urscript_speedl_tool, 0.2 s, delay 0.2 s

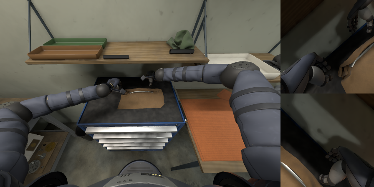R 70 502 572, -6 98 21, -24 -22 95, 57, tips 15 11 124, 21 83 126, 4 83 126, -13 83 122, -27 86 109. L -159 501 495, 5 94 35, -14 35 -93, 14, tips 15 -32 125, 21 -61 125, 4 -62 125, -13 -62 122, -28 -64 109. Base. Head 0 49. Camera 1529, 0 75 66, 100 0 0

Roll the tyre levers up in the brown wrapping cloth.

speedl(in_tool([0.079, -0.023, 0.010, 0.16, -0.05, 0.23]), a=5) # right
rq_move(104) # right
set_thumb([0.000, 0.000, 0.000]) # right
set_index([0.000, 0.000, 0.000]) # right
set_middle([0.000, 0.000, 0.000]) # right
set_ring([0.000, 0.000, 0.000]) # right
set_little([0.000, 0.000, 0.000]) # right
speedl(in_tool([-0.079, 0.030, -0.011, -0.05, 0.05, 0.14]), a=5) # left
rq_move(216) # left
set_thumb([0.000, 0.000, 0.000]) # left
set_index([0.000, 0.000, 0.000]) # left
set_middle([0.000, 0.000, 0.000]) # left
set_ring([0.000, 0.000, 0.000]) # left
set_little([0.000, 0.000, 0.000]) # left
set_base([0.000, 0.000, 0.00])
set_head([0.00, 0.00])
